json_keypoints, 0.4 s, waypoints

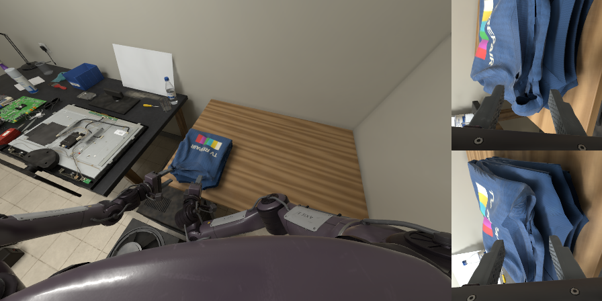R 438 94 117, 84 -13 -52, -50 17 -85, 52. L 489 245 116, 70 -49 -52, -50 17 -85, 52. Base. Head -5 54. Camera 128 -3 801, 58 -5 -81, -9 -100 0
{"right": {"points": [336.7, 110.2, 179.4, 455.8, 87.8, 147.4, 419.6, 100.3, 86.0]}, "left": {"points": [405.2, 303.5, 178.3, 471.2, 250.9, 85.7, 507.7, 238.6, 147.0]}, "base": [0.0, 0.0, 0.000], "head": [-0.088, 0.943]}

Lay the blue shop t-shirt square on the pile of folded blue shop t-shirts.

{"right": {"points": [336.6, 110.4, 180.4, 455.7, 88.1, 148.4, 419.5, 100.5, 87.0]}, "left": {"points": [405.0, 303.7, 178.0, 471.2, 250.9, 85.6, 507.6, 238.7, 146.9]}, "base": [0.0, 0.1, 0.000]}
